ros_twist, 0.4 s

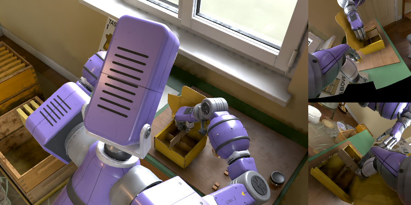R 476 122 104, 17 4 -98, -29 96 -1, 0, tips 16 41 124, 21 55 125, 4 52 125, -13 50 121. L 458 341 143, 0 0 -100, -41 91 0, 73, tips 15 -3 124, 21 -90 125, 4 -91 125, -12 -91 122. Base. Camera -141 -379 1071, 47 51 -72, 74 -67 0

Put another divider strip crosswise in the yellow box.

right_twist: {linear: {x: 0.001, y: 0.000, z: -0.014}, angular: {x: -0.01, y: 0.01, z: 0.00}}
right_gripper: {position: 0.000}
right_thumb: {thumb_x: 0.000, thumb_y: 0.000, thumb_z: 0.000}
right_index: {index_x: 0.000, index_y: 0.000, index_z: 0.000}
right_middle: {middle_x: 0.000, middle_y: 0.000, middle_z: 0.000}
right_ring: {ring_x: 0.000, ring_y: 0.000, ring_z: 0.000}
left_twist: {linear: {x: 0.000, y: 0.000, z: 0.000}, angular: {x: 0.00, y: 0.00, z: 0.00}}
left_gripper: {position: 0.073}
left_thumb: {thumb_x: 0.000, thumb_y: 0.000, thumb_z: 0.000}
left_index: {index_x: 0.000, index_y: 0.000, index_z: 0.000}
left_middle: {middle_x: 0.000, middle_y: 0.000, middle_z: 0.000}
left_ring: {ring_x: 0.000, ring_y: 0.000, ring_z: 0.000}
cmd_vel: {linear: {x: 0.000, y: 0.000}, angular: {z: 0.000}}
